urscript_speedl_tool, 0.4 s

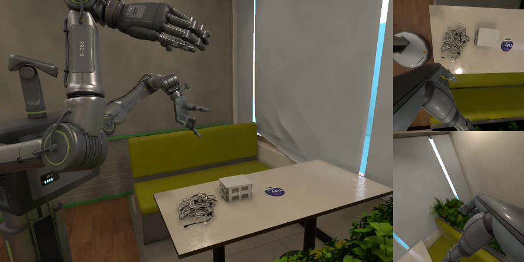R -26 -69 675, 62 53 58, 73 -11 -68, 114, tips 18 -13 147, 25 124 148, 5 125 149, -15 125 145, -33 123 122. L 13 247 1139, 78 39 -49, 31 -92 -25, 83, tips 18 13 147, 19 -124 147, 7 -52 88, -12 -47 79, -26 -47 71. Camera 783, -1 24 97, 100 5 0

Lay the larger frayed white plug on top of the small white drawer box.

speedl(in_tool([0.000, 0.000, 0.000, 0.00, 0.00, 0.00]), a=5) # right
rq_move(0) # right
set_thumb([0.000, 0.000, 0.000]) # right
set_index([0.000, 0.000, 0.000]) # right
set_middle([0.000, 0.000, 0.000]) # right
set_ring([0.000, 0.000, 0.000]) # right
set_little([0.000, 0.000, 0.000]) # right
speedl(in_tool([0.037, -0.195, 0.096, 0.19, 0.27, -1.05]), a=5) # left
rq_move(69) # left
set_thumb([0.000, 0.000, 0.000]) # left
set_index([0.000, 0.000, 0.000]) # left
set_middle([0.000, 0.000, 0.000]) # left
set_ring([0.000, 0.000, 0.000]) # left
set_little([0.000, 0.000, 0.000]) # left
